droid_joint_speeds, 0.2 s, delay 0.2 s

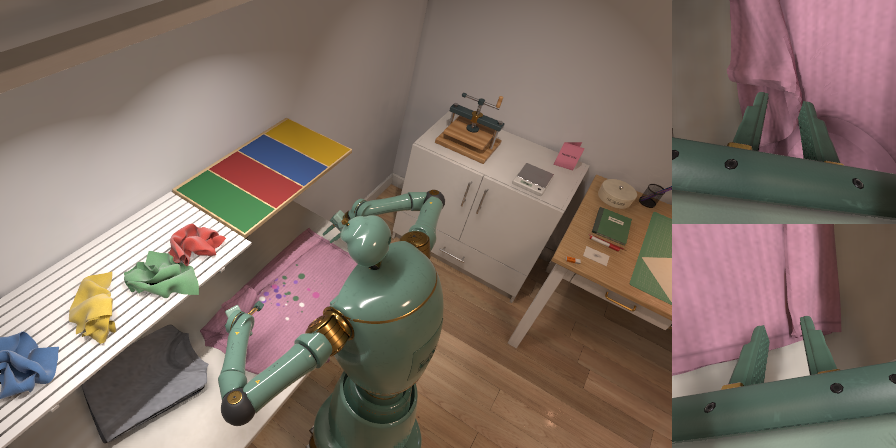R joints 87 76 -83 129 84 -57 -31, 502 -249 845, 46 37 -80, 83 14 54, 33. L joints 50 88 -49 136 81 -54 -38, 463 294 847, 50 -33 -80, -80 16 -57, 32. Torso joints 200. Base. Camera -328 868 2302, 41 -58 -70, -76 -64 8

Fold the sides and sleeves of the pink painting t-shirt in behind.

[0.48, -0.05, -0.31, 0.08, 0.24, -0.40, 0.80, 0.66, 0.25, -0.38, 0.04, 0.06, 0.10, -0.95, 0.97, 0.68, -0.002, 0.000, 0.000, 0.00]
